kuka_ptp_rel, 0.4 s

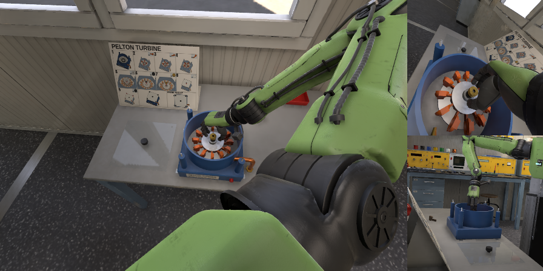R joints -51 108 128 -23 90, 373 -295 136, -1 1 -100, 92 39 -1, 40, tips 15 19 124, 24 74 126, 6 74 126, -10 40 66. Torso joints 705. Base. Head -37 57. Camera 104 -43 707, 43 -33 -84, -61 -80 0

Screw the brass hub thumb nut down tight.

PTP_REL {A1 -0.15, A2 0.84, A3 -4.86, A4 13.07, A5 -11.78}
GRIP(39.8)
